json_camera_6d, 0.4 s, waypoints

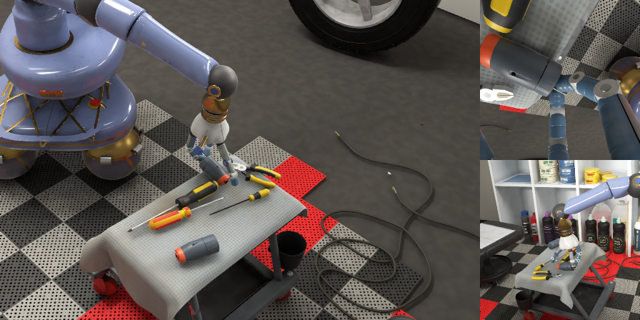R -91 -8 1460, -20 64 74, -67 -64 38, 67, tips 0 -112 126, 6 -1 141, -6 -1 141. Camera 1346, 8 -75 -66
{"arm": {"position": [-0.091, -0.008, 1.460], "rotation": [-0.718, 0.419, -0.557, -0.668, -0.640, 0.380], "gripper": 0.067, "thumb": [0.000, -0.112, 0.126], "index": [0.006, -0.001, 0.141], "middle": [-0.006, -0.001, 0.141]}}

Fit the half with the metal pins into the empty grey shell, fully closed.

{"arm": {"position": [-0.091, -0.008, 1.460], "rotation": [-0.718, 0.421, -0.555, -0.671, -0.629, 0.392], "gripper": 0.054, "thumb": [0.000, -0.092, 0.142], "index": [-0.007, -0.002, 0.133], "middle": [0.007, -0.002, 0.134]}}
